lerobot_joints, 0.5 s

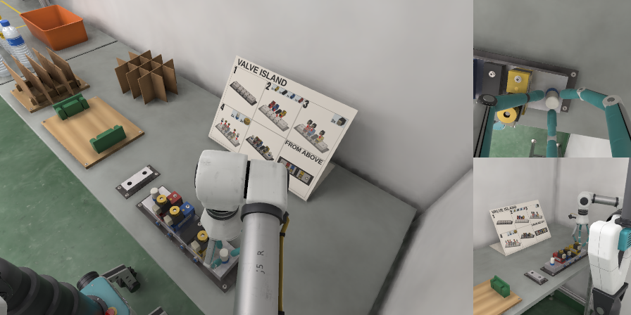R joints 61 81 -55 117 -94 96 -37, 392 -359 75, -1 -1 -100, -32 -95 1, 29, tips 0 -21 199, 19 10 200, -18 10 200. Torso joints 334. Base. Camera 215 -532 696, 51 42 -75, 65 -76 2
{"j1.pos": 60.9, "j2.pos": 80.8, "j3.pos": -55.4, "j4.pos": 116.7, "j5.pos": -93.7, "j6.pos": 95.8, "j7.pos": -37.3, "grip.pos": 17, "thumb_x.pos": 0.0, "thumb_y.pos": -20.6, "thumb_z.pos": 199.2, "index_x.pos": 18.6, "index_y.pos": 10.3, "index_z.pos": 200.0, "middle_x.pos": -18.2, "middle_y.pos": 10.2, "middle_z.pos": 199.6, "t1.pos": 333.5, "forward.pos": 0.0, "left.pos": 0.0, "turn_left.pos": 0.0}

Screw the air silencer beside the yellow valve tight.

{"j1.pos": 60.9, "j2.pos": 80.8, "j3.pos": -55.4, "j4.pos": 116.6, "j5.pos": -93.7, "j6.pos": 95.8, "j7.pos": -37.2, "grip.pos": 4, "thumb_x.pos": 0.0, "thumb_y.pos": -11.4, "thumb_z.pos": 197.6, "index_x.pos": 6.2, "index_y.pos": 3.7, "index_z.pos": 196.4, "middle_x.pos": -5.8, "middle_y.pos": 3.2, "middle_z.pos": 196.3, "t1.pos": 333.5, "forward.pos": 0.0, "left.pos": 0.0, "turn_left.pos": 0.0}
